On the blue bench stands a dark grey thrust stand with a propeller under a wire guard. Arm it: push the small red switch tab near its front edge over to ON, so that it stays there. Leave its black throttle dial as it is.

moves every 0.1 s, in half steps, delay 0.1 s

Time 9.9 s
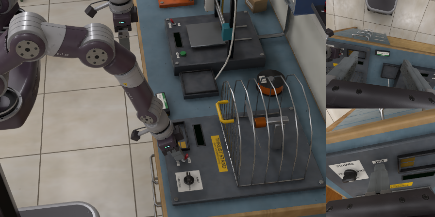C545 R496822521534594504489500599000e446705514 L457751574500600500488500599094e406650588

R480480500500500500540
R467462499500500500540
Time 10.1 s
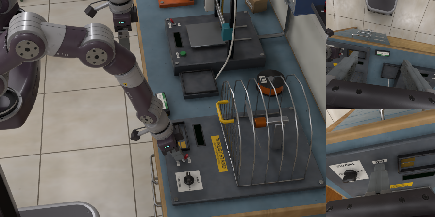C545 R496822521534594504489500599000e446705514 L457751574500600500488500599094e406650588

R457438497500500500540
R450422496500500500540
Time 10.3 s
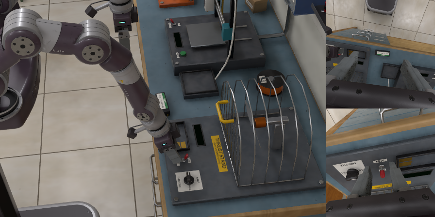C545 R493818521534594504489500599040e443701514 L457751574500600500488500599094e406650588

R448416496500500500525
R450418496
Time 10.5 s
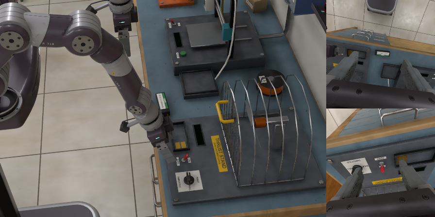C545 R488809520535594504490500599080e438692514 L457751574500600500488500599094e406650588

R459432496501500502500
R468450497
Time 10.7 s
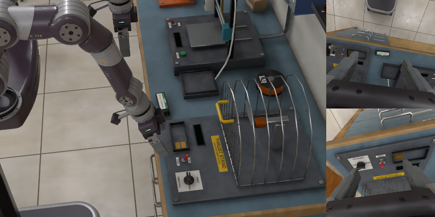C545 R483800520535594504490500599094e432683513 L456751574500600500488500599094e406650588

R481472497
hold
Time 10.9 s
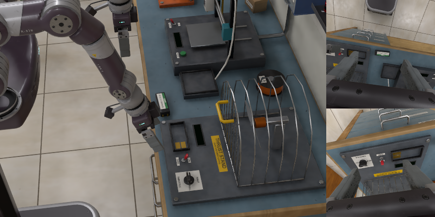C545 R479795520535594504490500599094e429678512 L457751574500600500488500599094e406650588

R497498499
hold
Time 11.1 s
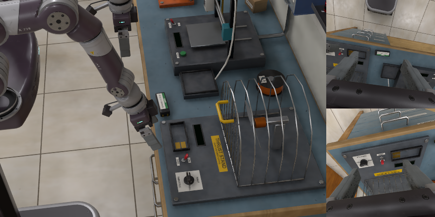C545 R479793519534594504490500599094e428677512 L457751574500600500488500599094e406650588

hold
hold
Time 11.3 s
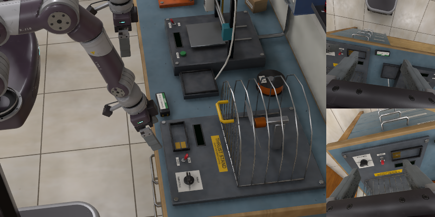C545 R479794519534594504490500599094e428677512 L457751574500600500488500599094e406650588

hold
hold
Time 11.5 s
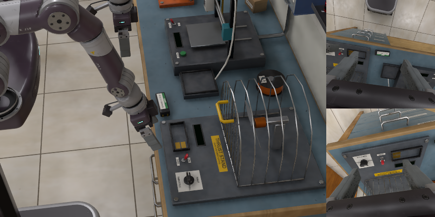C545 R479793519534594504490500599094e428677512 L457751574500600500488500599094e406650588

hold
hold
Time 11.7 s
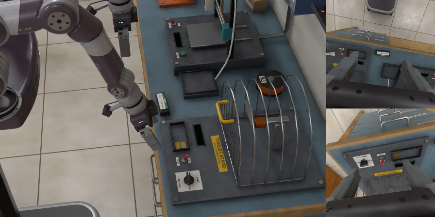C545 R479793519534594504490500599094e429677512 L457751574500600500488500599094e406650588

hold
hold
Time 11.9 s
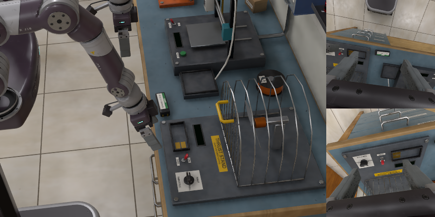C545 R479794519534594504490500599094e429677512 L457751574500600500488500599094e406650588

hold
hold
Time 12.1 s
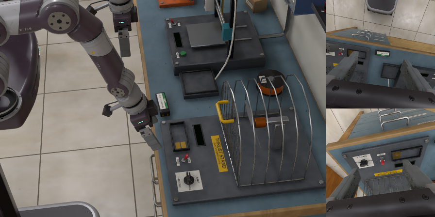C545 R479794519534594504490500599094e429677512 L457751574500600500488500599094e406650588

hold
hold
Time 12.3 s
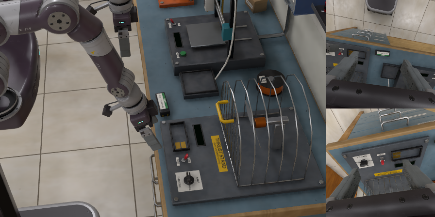C545 R479793519534594504490500599094e429677512 L457751574500600500488500599094e406650588

done
